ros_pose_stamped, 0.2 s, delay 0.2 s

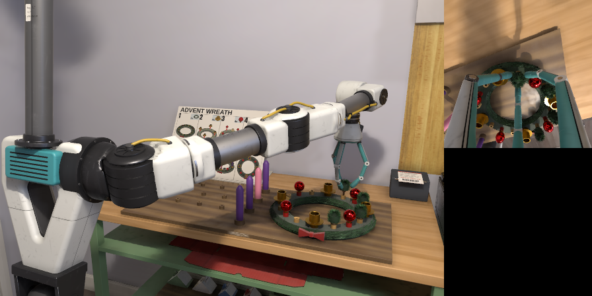R 706 -553 936, 0 0 -100, -76 -65 0, 33, tips 0 -22 198, 20 12 199, -20 12 198. Base. Camera -540 -656 1371, 89 38 -25, 39 -92 -1
pose: {position: {x: 0.7055, y: -0.5526, z: 0.9361}, orientation: {x: -0.909, y: 0.417, z: 0.001, w: 0.000}}
gripper: {position: 0.0330}
thumb: {thumb_x: 0.0000, thumb_y: -0.0224, thumb_z: 0.1978}
index: {index_x: 0.0197, index_y: 0.0122, index_z: 0.1985}
middle: {middle_x: -0.0200, middle_y: 0.0117, middle_z: 0.1983}
base: {forward: 0.0000, left: 0.0000, turn_left: 0.000}

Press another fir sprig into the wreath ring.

pose: {position: {x: 0.7048, y: -0.5528, z: 0.9250}, orientation: {x: -0.909, y: 0.416, z: 0.001, w: 0.001}}
gripper: {position: 0.0182}
thumb: {thumb_x: 0.0000, thumb_y: -0.0090, thumb_z: 0.1939}
index: {index_x: -0.0022, index_y: 0.0012, index_z: 0.1905}
middle: {middle_x: 0.0042, middle_y: -0.0013, middle_z: 0.1890}
